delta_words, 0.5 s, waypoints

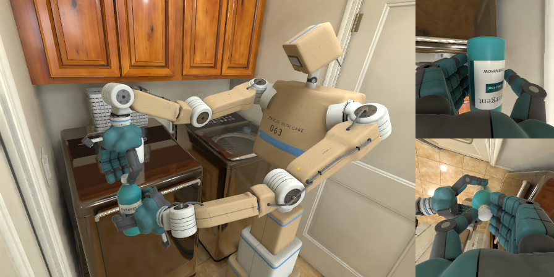R -245 418 593, 4 100 -8, -76 9 65, 24, tips 0 -28 180, 43 22 183, 14 22 183, -14 22 183, -43 22 183. L -230 561 580, -73 42 53, -60 -2 -80, 82, tips 0 58 181, 43 -49 184, 14 -49 184, -14 -49 184, -43 -49 184. Camera 648, 3 41 91, 100 -7 0

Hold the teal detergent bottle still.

R up 2 tipaway 0 close 15t500520492i500492498m500490497r500490497l500492498 L right 0 close 26t500481498i500512499m500512499r500512499l500512499
